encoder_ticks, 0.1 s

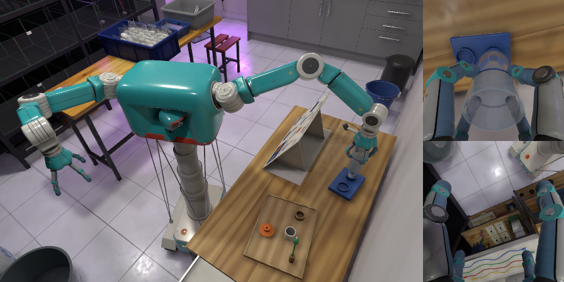R joints 95 50 -65 85 -78 104 147, 494 -189 355, 0 0 -100, 0 100 0, 126, tips 0 -73 123, 72 0 123, 0 72 123, -72 0 123. L joints 72 129 -128 69 -45 60 125, 35 807 169, 0 0 -100, -98 -20 0, 52, tips 0 32 123, 32 0 122, 0 -33 123, -33 0 123. Torso joints 510. Base. Camera 930 525 1083, -66 -26 -70, -28 96 -10
3130,2619,1309,3011,1162,3228,3718,126,0,-73,123,72,0,123,0,72,123,-72,0,123,2871,3510,592,2828,1538,2725,3471,52,0,32,123,32,0,122,0,-33,123,-33,0,123,510,0,0,2048

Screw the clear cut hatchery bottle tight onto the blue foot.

3130,2619,1309,3009,1162,3229,3717,126,0,-73,123,72,0,123,0,72,123,-72,0,123,2923,3523,576,2827,1496,2741,3182,37,0,14,116,7,0,112,0,-5,112,-6,0,112,509,0,0,2048
